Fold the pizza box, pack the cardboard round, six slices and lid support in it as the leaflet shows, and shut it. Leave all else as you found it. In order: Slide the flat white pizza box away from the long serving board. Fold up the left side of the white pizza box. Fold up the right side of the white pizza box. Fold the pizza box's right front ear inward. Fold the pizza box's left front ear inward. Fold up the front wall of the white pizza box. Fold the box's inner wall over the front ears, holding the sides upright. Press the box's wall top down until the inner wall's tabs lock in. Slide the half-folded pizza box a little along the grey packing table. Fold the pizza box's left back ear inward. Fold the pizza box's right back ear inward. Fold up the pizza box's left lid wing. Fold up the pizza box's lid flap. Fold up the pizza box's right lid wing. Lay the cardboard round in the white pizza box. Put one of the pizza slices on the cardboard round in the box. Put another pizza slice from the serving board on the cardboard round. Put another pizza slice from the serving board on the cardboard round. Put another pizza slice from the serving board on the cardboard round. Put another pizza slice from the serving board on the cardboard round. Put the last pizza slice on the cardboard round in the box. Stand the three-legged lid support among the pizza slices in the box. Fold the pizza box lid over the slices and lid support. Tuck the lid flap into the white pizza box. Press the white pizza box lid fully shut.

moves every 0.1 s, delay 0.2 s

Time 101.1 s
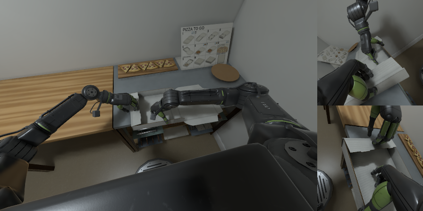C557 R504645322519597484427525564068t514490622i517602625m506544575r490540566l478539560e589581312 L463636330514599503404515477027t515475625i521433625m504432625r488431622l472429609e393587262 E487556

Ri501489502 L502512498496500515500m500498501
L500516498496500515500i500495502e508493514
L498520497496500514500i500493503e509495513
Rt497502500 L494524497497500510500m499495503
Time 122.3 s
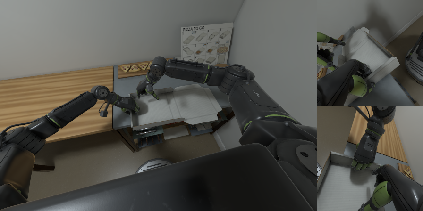C557 R487626344520598496405521522072t515487623i515605624m506544575r490540566l478539560e573570320 L461645328503600501401503486014t515460623i520430625m504431625r487433622l473434609e396587265 E487556

L501499499500499499500
L502499499499499504500
L502499500499500507500
L502499500499500509500
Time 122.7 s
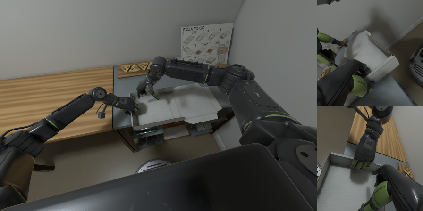C557 R487626344520598496405521522072t515487623i515605624m506544575r490540566l478539560e573570320 L462645328505600501401505485013t515459622i520430625m504431625r488433621l473434609e396587264 E487556

L502499500499500509500
L501500500499500506500
L500500499
hold
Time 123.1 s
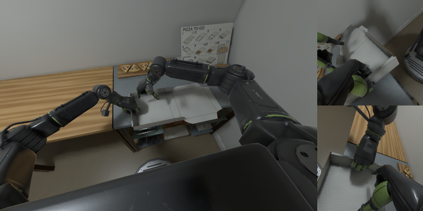C557 R487626344520598496405521522072t515487623i515605624m506544575r490540566l478539560e573570320 L462645328494600500401494486014t516460623i520431625m504431625r488434621l473434609e398585268 E487556

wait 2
L502500499500498502500t501484494i500509498m500504499r500502499
L505500499499497505500t500501500i500501500m500501500r500501500
L506502500499498507500t500502500i500497500m500498500r500498500l500498500
L505504500499500508500t500502499i500495500m500495500r500496500l500496500
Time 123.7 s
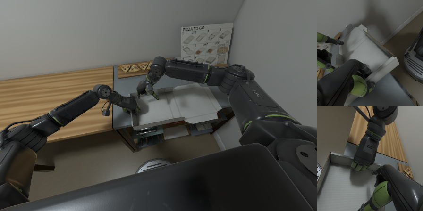C557 R487626344520598496405521522072t515487623i515605624m506544575r490540566l478539560e573570321 L462645328491600499402491484015t515462624i520431625m504432624r488434621l473434609e398585269 E487556

L503504500499500507500t500500499i500496500l500496500
L502503499499500504500
Lr500499500
Lt500496499
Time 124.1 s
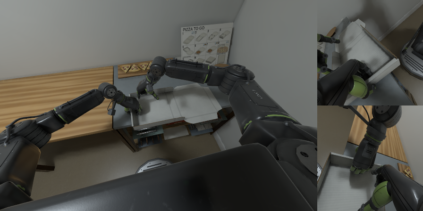C557 R487626344520598496405521522072t515487623i515605624m506544575r490540566l478539560e573570320 L463646329482598497403482484025t515467624i520426625m504427624r488431621l473430609e401584272 E487556

hold
hold
Lt501491497i501505500m500502500r500500501l500498500
Lt502478491i500513498m500506499
Lt504467484i500519496m500509498
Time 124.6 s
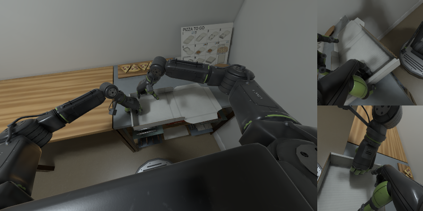C557 R487626344520598496405521522072t515487623i515605624m506544575r490540566l478539560e573570320 L463647329482598497403482484025t515466624i520426625m504427624r488430621l472429609e401584272 E487556

Lt504470486
L500500499500500499500i500518495m501509498r500501500l500501500
L500499499501500497500t503473486i500519494m501510497r500502500l500502500e497499498
L499499499501500494500t503473486i499520494r500503500
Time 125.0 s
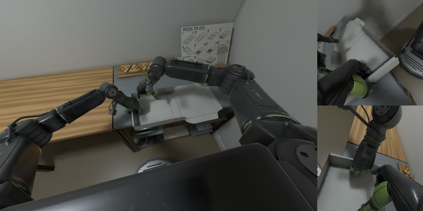C557 R487626344520598496405521522072t515487623i515605624m506544575r490540566l478539560e573570320 L463647329483599497403483484017t516460622i521428625m504429624r488430622l472428609e401584272 E487556

L499499499502500491500m500510497l500502500
L498499499502500489500t503475488r500506498
L498498498502500489500
L498498498502499490500t503478489i500520494m500510496r500507498
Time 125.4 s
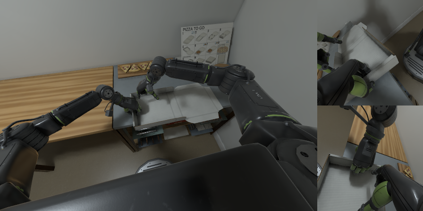C557 R487625344520598496405521522072t515487623i515605624m506544575r490540566l478539560e573570320 L463647328498600500401498484010t516456620i520430624m504430624r487432622l472430609e398586268 E487556

L498498498501499491500m500511496r501505499l500501500
L499498499501500494500
L500498500t503483491i500518494r501505499l500502500
hold
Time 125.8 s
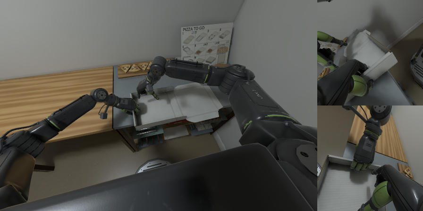C557 R487625344520598496405521522072t515487623i515605624m506544575r490540566l478539560e573570320 L463646328509600502402509483003t516452619i520433624m504434623r488434621l472431609e396588263 E487556

hold
R483502507499500495500t500516501i500489501 L501500499499500502500t502483492r500505499
R465506515497500489500 L501502499499500504500
R459508516497500487500t500514499i500487500 L500502500499500504500
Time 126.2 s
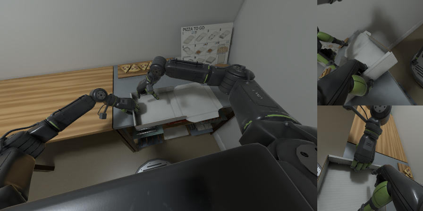C557 R484626346523597495405524522068t515490624i515603625m506544575r490540566l478539560e568570322 L463646328508600501402508483003t516452620i520434624m504435623r488436621l472432609e396588264 E487556

R464510513498500489500t500509493i500487489 L500501500499500504500t502482491i500518494m501508497r500505498l500501500
R479514507499500494500t501511486i500486484 L502499499499500505500
R494517501t501512490i500490493 L502499498499500505500
R502516500t500513497i501490499m500500497r500500498l501500498
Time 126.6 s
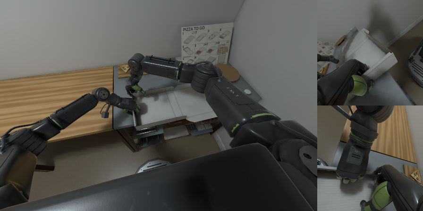C557 R471632351538592490410539521035t516512615i516580613m506544575r490540566l478539560e544569321 L463647328500600499401500484003t516454621i521435624m504435623r488437621l472433609e398587266 E487556

R503511500501500500500t500502494i501499495m500500499r500500501l501500500 L502500499t502480490l500501500
R501510499t499499495m500500501r500500501
R500512498i500505493m500500502r500500501l500500501
R501515498t500498498i499508498m500500501
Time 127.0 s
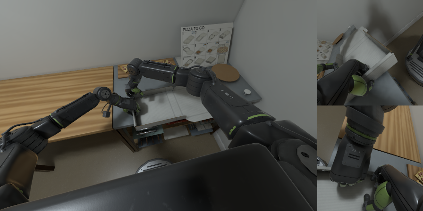C557 R470637352537592492410538521026t516517608i517571606m506544574r490540566l479539560e541572321 L463647329499600499401499483004t516454621i521435624m504436623r488437621l472434609e398587267 E487556

R502518499i498510500
R503518498i498513502
Ri497516504
Ri497517505
